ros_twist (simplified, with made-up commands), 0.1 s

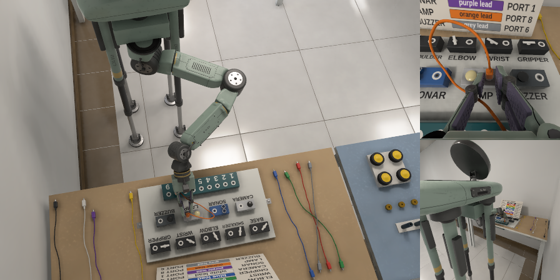R 810 33 65, 74 -5 -67, -4 -100 3, 20. Base. Camera 1141 -40 1533, -37 15 -92, 24 97 6

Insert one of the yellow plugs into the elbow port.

twist: {linear: {x: -0.050, y: 0.004, z: 0.058}, angular: {x: 0.00, y: 0.10, z: 0.00}}
gripper: {position: 0.028}
cmd_vel: {linear: {x: 0.000, y: 0.000}, angular: {z: 0.00}}
